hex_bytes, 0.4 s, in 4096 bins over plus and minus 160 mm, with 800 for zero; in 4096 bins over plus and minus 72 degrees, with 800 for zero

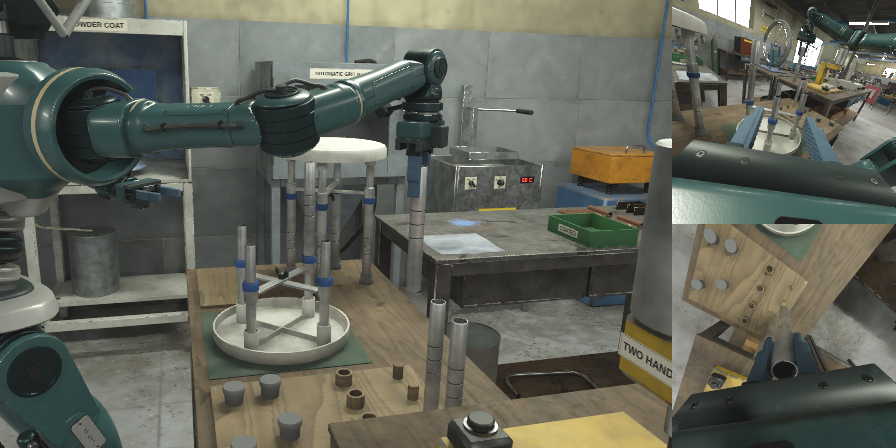R 150 201 1046, 0 100 0, 50 0 87, 27. L -420 315 1483, 87 0 -50, -50 0 -87, 56. Base. Camera 607, 1 25 97, 100 -2 0

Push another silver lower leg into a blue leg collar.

A3B87A62D800800800FFF8008008008008008007E9800800800
